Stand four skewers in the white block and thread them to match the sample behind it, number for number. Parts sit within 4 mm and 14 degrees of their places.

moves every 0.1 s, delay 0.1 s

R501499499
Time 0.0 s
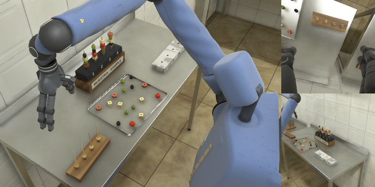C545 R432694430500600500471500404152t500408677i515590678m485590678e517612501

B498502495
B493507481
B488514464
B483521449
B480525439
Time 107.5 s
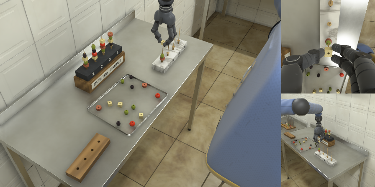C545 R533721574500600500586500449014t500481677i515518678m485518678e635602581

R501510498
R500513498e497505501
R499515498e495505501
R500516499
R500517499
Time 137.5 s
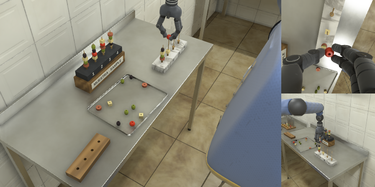C545 R540716581500600500593500463015t500481677i515518678m485518678e644601580

R504497517501513499500e501499500
R501497507501507500500e499500500
Re500501500
R501499498501500500500
hold
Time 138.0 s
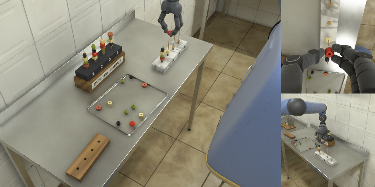C545 R541715588500600500586500449015t500481677i515518678m485518678e646600580

hold
hold
R499504500
R499509502
R500511501
R500510500
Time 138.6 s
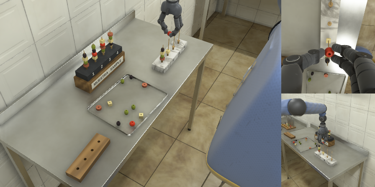C545 R541717589500600501586500449015t500481677i515518678m485518678e645601580

R500508499
R500507498
R500508498
R501510498
R500513499
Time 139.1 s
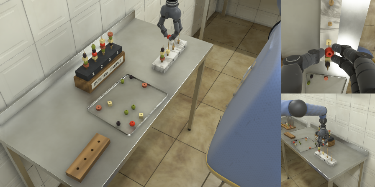C545 R541723589500600500586500449015t500481677i515518678m485518678e644603581

R500516499
R500518499
R501518498
R501517498
R501517498e495506501
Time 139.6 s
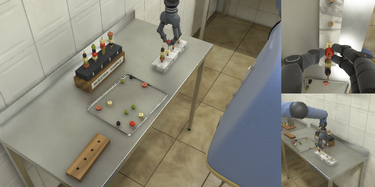C545 R541732589500600500586500449015t500481677i515518678m485518678e642607581

R500517499
R500515499
R500511498
R500505498i500497499m500498500
Rt500501500i500499500m500499500
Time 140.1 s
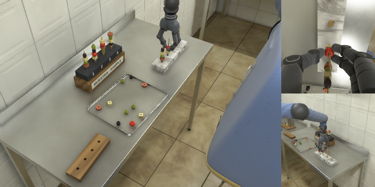C545 R541741589500600500586500449015t500481677i515518678m485518678e640610582

R501499498t500499500i500501500m500501500
Rt500498500i500502500m500502500
Rt500496500i500504500m500504500
Rt500495500i500505500m500505500
Rt500494500i500506500m500506500
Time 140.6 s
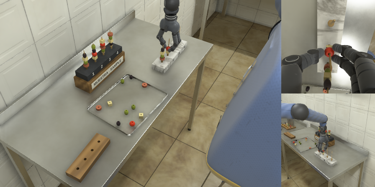C545 R541742589500600500586501449019t500479677i515520678m485520678e640610582

Rm500504500
Rm500502500
hold
hold
hold
R500486499
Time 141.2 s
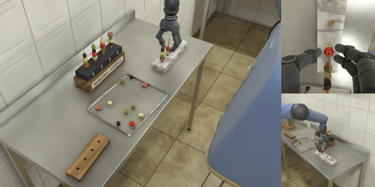C545 R541742589500600500586501449030t500473677i515526678m485526678e640610582

R500472498
R500457498
R499448496t500504500i500496500m500496500e507483498
R492450484t500504499i500497499m500498499e497479498
R485460470500499499500t500503500i500496500m500497500
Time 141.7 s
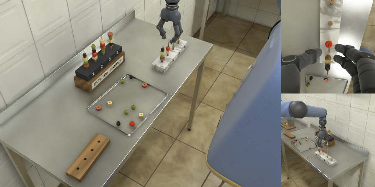C545 R541723588499600501586501449027t500475677i515524678m485524678e644605581

R478477458499497499500t500503499i500498499m500498499
R474491452499497499500t500501500i500499500m500499500
R473504448500497499500m500499500
R474508448500497500500e463500501
R475511448499497500500e462499500
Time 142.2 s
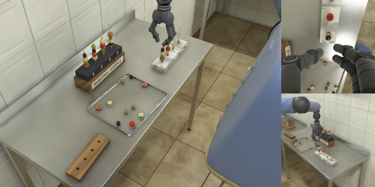C545 R529717566500600501588501453022t500477676i515522678m485522678e632600581

R475511448499497500500
R475513449499497500500
R475514449500497500500
R475514450500497501500e457507495
R475515449499497501500e455508493
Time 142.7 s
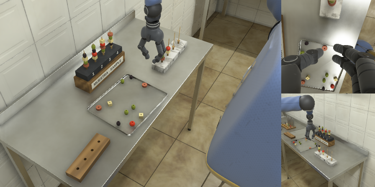C545 R517724542500600501591500458022t500477676i515522678m485522678e610601580

R475515450499497501500e456509492
R476515449500497500500
R476516450500497500500
R475516450500497500500
R475516450499497501500e452514482
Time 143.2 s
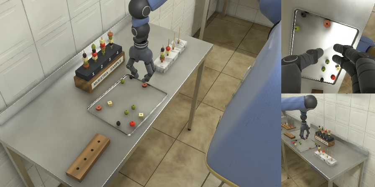C545 R503734513501600501593500463022t500477676i515522678m485522678e583605574

R475515449499497501500
R475515450500497501500
R476517450500497500500
R476516451500497500500e455516474
R476516451500497501500e457514473
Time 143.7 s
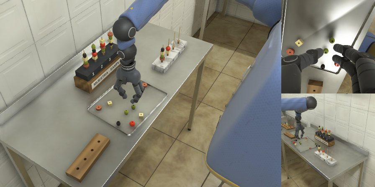C545 R490743487501600500595499468022t500477676i515522678m485522678e557613562

R478513456500497501500
R482510463500497501500
R488508473
R492505482500498501500
R496502491
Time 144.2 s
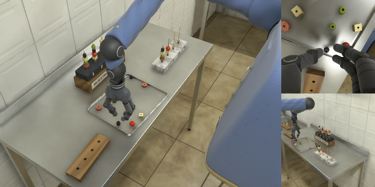C545 R481749469500600501596500472022t500477676i515522678m485522678e537619549

hold
hold
hold
R498505498
R495512497
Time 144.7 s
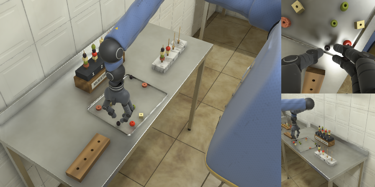C545 R479750467500600500596500474022t500477676i515522678m485522678e536620547

R496517497
R497516499
R500514499
R501511499
R501506499
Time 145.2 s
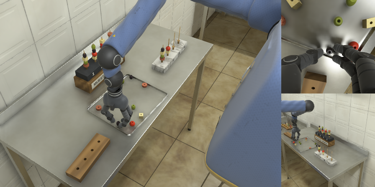C545 R478758467500600500596500474022t500477676i515522678m485522678e534626546

R500502499
hold
hold
Rt500504500i500496500m500497500
Rt500505500m500496500
Ri500495500m500496500
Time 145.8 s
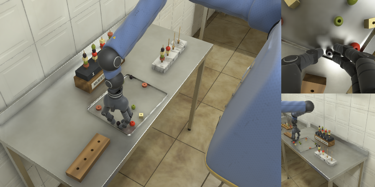C545 R478760467500600500596500474021t500478676i515521678m485521678e534627546

Rt500505500i500495500m500496500
Rt500505500i500495500m500496500
Ri500495500m500496500
Rt500500501i500499500m500496500
Rt500501500m500499500
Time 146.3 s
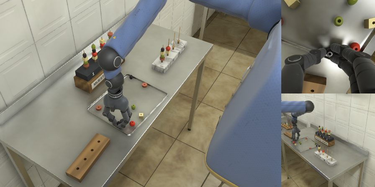C545 R478760467500600500596500474008t500485677i515515678m485515678e534627546

Rt500504498i500497499m500499499
Rt500505498
Rm500498499
R500497499
R500491499e500492501
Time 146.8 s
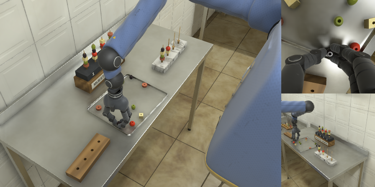C545 R478760467500600500596500474007t500486676i515514678m485515678e534627546

R501484500t500503499
R506478508500501500500
R512475519
R518475532500502499500
R522477539500503499500i500496499
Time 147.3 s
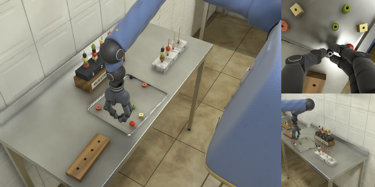C545 R480752471499600500596501473006t500486676i515515678m485515678e539621550

R524479543500503499500e541484528
R525481543500503499500t500504499e543483527
R524482543m500497499e544486525
R524482543501502499500e546487525
R524482543501503499500e544487521
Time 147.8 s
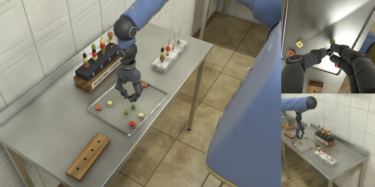C545 R492741494500600500595500468006t500486677i515514678m485515678e560612564

R524482543500503499500e545487519
R525483543500503499500e546490517
R525482544501503499500e547489516
R525483543501503499500e547491514
R524482543501503500500e549491513
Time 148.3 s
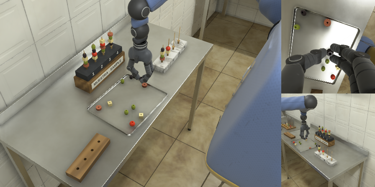C545 R505733518501600501593499463006t500486677i515514678m485515678e585605575

R525483544500503500500e548492510
R525483544500502499500
R525485543501502499500
R524484544501503499500
R524485544501503499500
